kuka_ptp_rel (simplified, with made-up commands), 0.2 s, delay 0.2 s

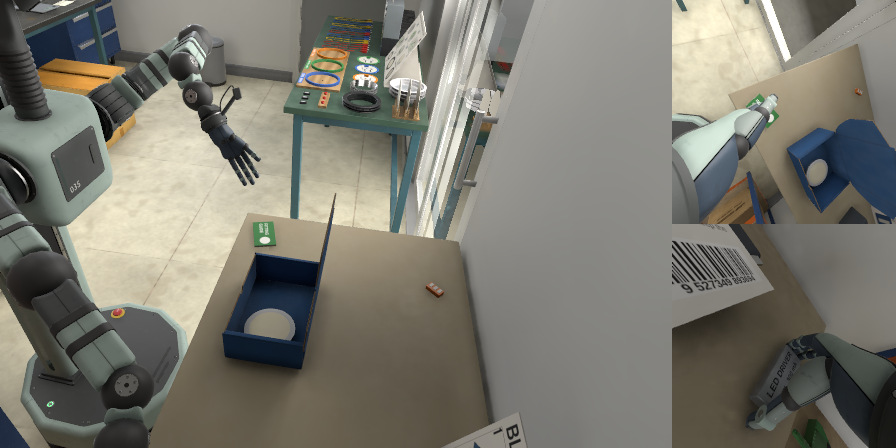R joints 98 31 1 30 39 -32 17, 567 -628 830, 0 0 -100, 17 -99 0, 81, tips 12 -16 100, 18 94 102, 3 94 103, -10 95 100. L joints 131 51 78 133 64 5 114, 481 115 1050, 66 -71 -24, -17 -45 88, 25, tips 46 -87 62, 23 -120 81, 4 -129 86, -15 -122 82. Torso joints 655. Base. Camera 813 -763 1628, -9 78 -62, 98 18 9

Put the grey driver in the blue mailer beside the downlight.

R: PTP_REL {A1 -0.07, A2 0.00, A3 -0.01, A4 -0.07, A5 -0.04, A6 -0.04, A7 0.02}
R: GRIP(76.8)
R: SET_thumb({thumb_x -0.1, thumb_y 0.9, thumb_z -0.5})
R: SET_index({index_x 0.0, index_y -0.3, index_z -0.4})
R: SET_middle({middle_x 0.0, middle_y 0.4, middle_z -0.6})
R: SET_ring({ring_x 0.0, ring_y -0.1, ring_z 0.0})
